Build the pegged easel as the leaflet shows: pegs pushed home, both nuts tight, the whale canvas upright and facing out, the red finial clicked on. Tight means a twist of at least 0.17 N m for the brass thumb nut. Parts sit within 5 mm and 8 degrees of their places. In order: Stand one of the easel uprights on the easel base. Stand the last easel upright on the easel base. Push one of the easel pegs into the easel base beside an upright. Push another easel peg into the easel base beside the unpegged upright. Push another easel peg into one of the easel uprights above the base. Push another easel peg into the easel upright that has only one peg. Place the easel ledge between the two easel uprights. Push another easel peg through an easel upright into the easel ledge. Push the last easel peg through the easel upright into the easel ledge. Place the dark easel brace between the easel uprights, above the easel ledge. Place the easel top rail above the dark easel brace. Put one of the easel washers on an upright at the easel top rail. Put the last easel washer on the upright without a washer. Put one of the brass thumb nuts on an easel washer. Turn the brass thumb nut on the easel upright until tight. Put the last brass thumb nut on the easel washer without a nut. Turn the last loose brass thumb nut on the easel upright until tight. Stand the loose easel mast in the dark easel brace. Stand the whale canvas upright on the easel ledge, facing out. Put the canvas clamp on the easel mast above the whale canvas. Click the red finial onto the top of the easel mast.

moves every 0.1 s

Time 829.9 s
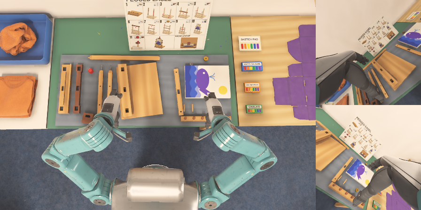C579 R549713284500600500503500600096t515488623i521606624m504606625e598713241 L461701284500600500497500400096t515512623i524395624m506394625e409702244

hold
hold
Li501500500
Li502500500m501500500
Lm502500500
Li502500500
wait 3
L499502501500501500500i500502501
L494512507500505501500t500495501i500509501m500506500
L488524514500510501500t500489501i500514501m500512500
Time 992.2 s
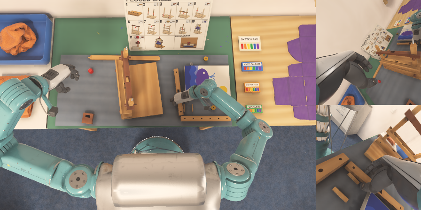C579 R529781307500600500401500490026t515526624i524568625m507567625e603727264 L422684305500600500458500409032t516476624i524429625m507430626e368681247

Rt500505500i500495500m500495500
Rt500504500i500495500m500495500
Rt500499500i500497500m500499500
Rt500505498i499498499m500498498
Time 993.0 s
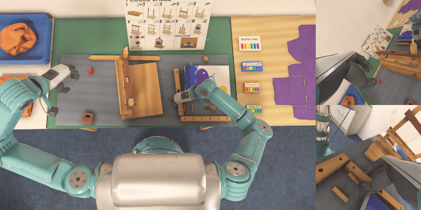C579 R529781307500600500401500490019t515530624i524564625m506564625e603727264 L422684305500600500458500409032t516476624i524429625m507430626e368681247

Rt501514496
hold
hold
R499487500
R497472500500500501500e505489507
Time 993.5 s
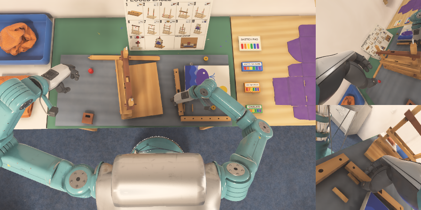C579 R529779307500600500401500490019t515530624i524564625m506564625e604726264 L422684305500600500458500409032t516476624i524429625m507430626e368681247

R492459501500500503500
R487453500499500504500
R481450500499500504500
R477451500500500504500
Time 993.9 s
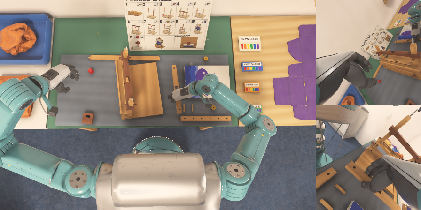C579 R524761307495600500401495490019t515530624i524564625m506564625e604721268 L422684305500600500458500409032t516476624i524429625m507430626e368681247

R475452500500500504500
R473453500500500504500
R472453500500500503500
R471454500499499503500
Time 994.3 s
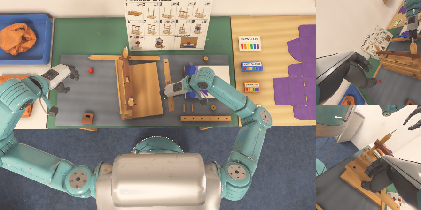C579 R512741307490600500401490490019t515530624i524564625m506564625e598716277 L422684305500600500458500409032t516476624i524429625m507430626e368681247

R470455500499499504500
R469456500500500504500
R469456500500500503500
R469457500500499503500
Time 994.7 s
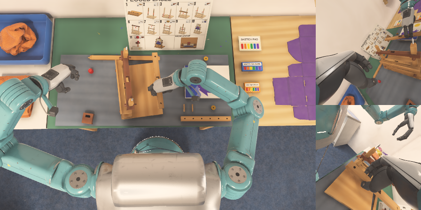C579 R499722307486599499402486489019t515530624i524564625m506564625e587710287 L422684305500600500458500409032t516476624i524429625m507430626e368681247

R467457501500499503500
R467458501499499503500
R465459501499499503500
R464463501500499503500
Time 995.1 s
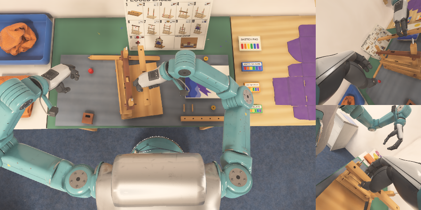C579 R485705307482598497402482488019t515530624i524564625m506564625e574700295 L422684305500600500458500409032t516476624i524429625m507430626e368681247

R467476502500499503500
R472491502e479489504
R484500501
R494501500
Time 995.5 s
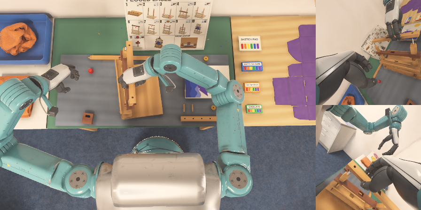C579 R474698308480598497403480487019t516530624i524564625m506563625e564694297 L422684305500600500458500409032t516476624i524429625m507430626e368681247

hold
hold
hold
R500503501502498502500
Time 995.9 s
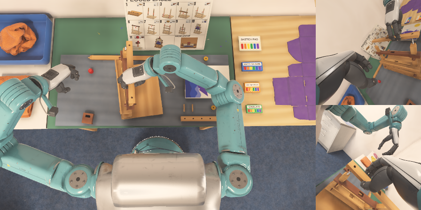C579 R474699308480598497403479487019t516530624i524564625m506563625e564694297 L422684305500600500458500409032t516476624i524429625m507430626e368681247

R499507501504496503500
R499509501505495503500
R498509500504495502500
R499506500t497514496i499492498
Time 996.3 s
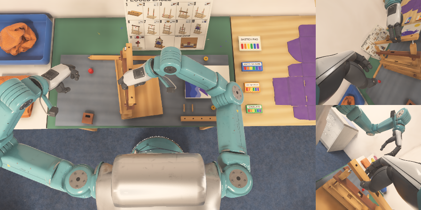C579 R473702309476597501405477480019t517530624i523565625m506563625e565698296 L422684305500600500458500409032t516476624i524429625m507430626e368681247

hold
hold
R500498500
R501495500
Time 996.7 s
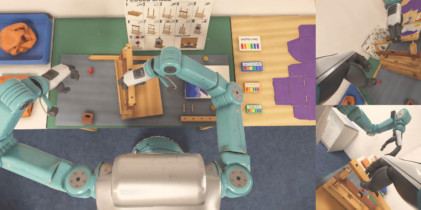C579 R473702309476597501405477479019t517530624i523565625m506563625e565698296 L422684305500600500458500409032t516476624i524429625m507430626e368681247

R501492500
R501492500
R501494500
Rt496514496
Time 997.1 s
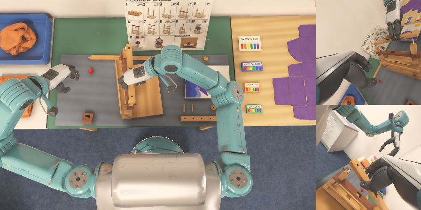C579 R474699309476597501405477479019t517530624i523565625m506563625e564696297 L422684305500600500458500409032t516476624i524429625m507430626e368681247

hold
hold
R500502499505499501500
R499505499508498503500
R499506498509497503500
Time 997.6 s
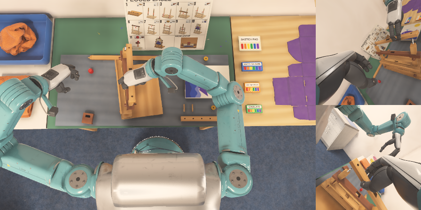C579 R474700309474596507406476477019t516529624i523565625m506563625e565697296 L422684305500600500458500409032t516476624i524429625m507430626e368681247

R499506498509497503500t495514495m501495498
R499505498509498503500
R499505498509498503500
R499503499506498502500
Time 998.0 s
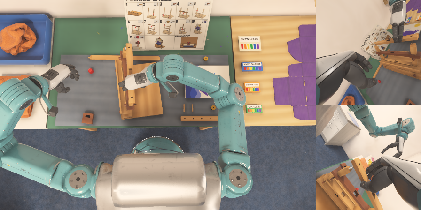C579 R473702308470594518407476472019t516529624i523565626m507562625e568700295 L422684305500600500458500409032t516476624i524429625m507430626e368681247

hold
hold
hold
R500500499
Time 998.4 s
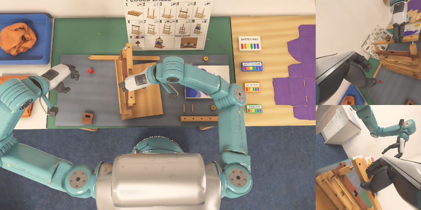C579 R473702308469593520408476471019t516529624i523565626m507562625e568700295 L422684305500600500458500409032t516476624i524429625m507430626e368681247

hold
R500499500
R500496500
R501493500
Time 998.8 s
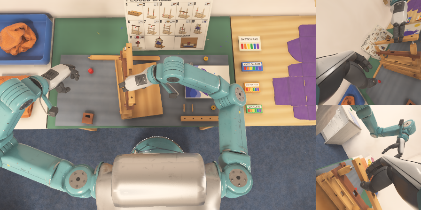C579 R473702308469593519407476471019t516529624i523565626m507562625e568700295 L422684305500600500458500409032t516476624i524429625m507430626e368681247

R501491500
R501492500
hold
hold
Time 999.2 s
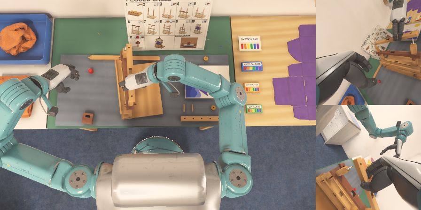C579 R474699308469593519408476471020t516529624i523565626m507563625e568698296 L422684305500600500458500409032t516476624i524429625m507430626e368681247

R500500500
Rt494514496m499496499
hold
R500501499502499502500
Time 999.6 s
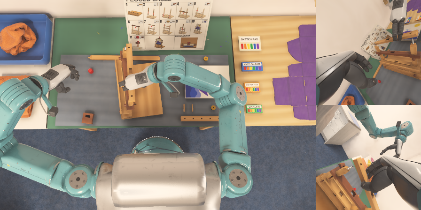C579 R474699308469593520408476471020t515529624i523565626m506563625e568698296 L422684305500600500458500409032t516476624i524429625m507430626e368681247

R500502499504498504500
R500504498506498505500
R500505498506498505500
R499505498506498505500
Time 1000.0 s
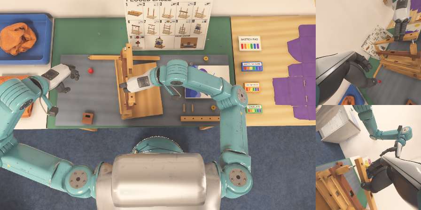C579 R474701308463589526410472467020t515529624i523565626m506563625e570702294 L422684305500600500458500409032t516476624i524429625m507430626e368681247

R499504498506498505500
R499504499506498505500
R500504499506498505500
R500503499505498503500
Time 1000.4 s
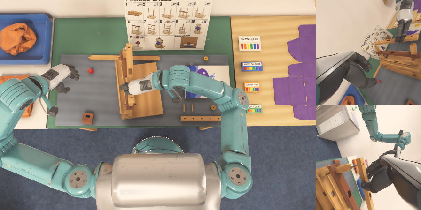C579 R473702308456584533412469463020t515529624i523566626m506563625e573706293 L422684305500600500458500409032t516476624i524429625m507430626e368681247

hold
hold
R499498500
R500495500t496514496i500489497m500496498
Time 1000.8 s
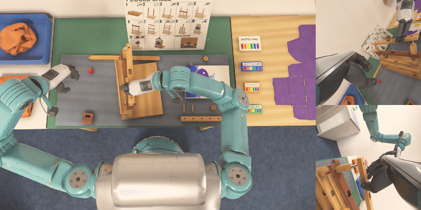C579 R473701308456583534412469463020t515529624i523566626m506562625e573707292 L422684305500600500458500409032t516476624i524429625m507430626e368681247

R501492500
R501492500
R501495500
Rm500499500
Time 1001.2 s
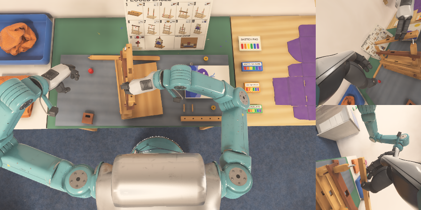C579 R474699308456583534412469463019t514529624i525566626m506560624e573705293 L422684305500600500458500409032t516476624i524429625m507430626e368681247

hold
R499499499
hold
R499500499501499502500
